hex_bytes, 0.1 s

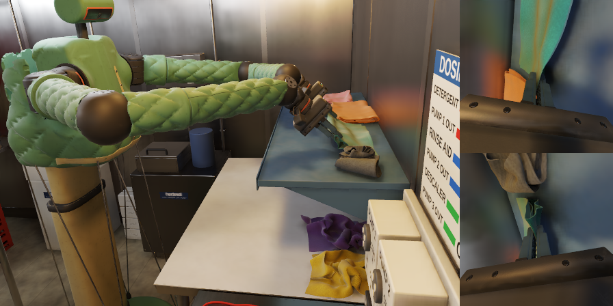R 284 351 1038, 72 68 -8, -68 73 8, 4. L 331 355 1269, 70 68 -21, -66 73 19, 4. Base. Camera 1646, -3 34 94, 100 8 0

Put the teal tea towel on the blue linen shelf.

7FD8597E780A8077F9FFF8048517F080F7FB804FFF800800800
